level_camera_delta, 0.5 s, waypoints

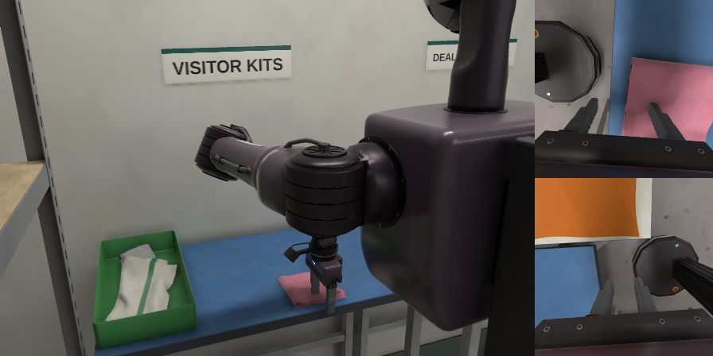R 435 498 930, 0 100 0, 34 0 -94, 30. L 122 613 927, 0 100 2, -31 -1 95, 76. Base. Camera 628, -1 30 95, 100 3 0

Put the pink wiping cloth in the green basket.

R500499500500500500500 L456505425513500505499 B500500500
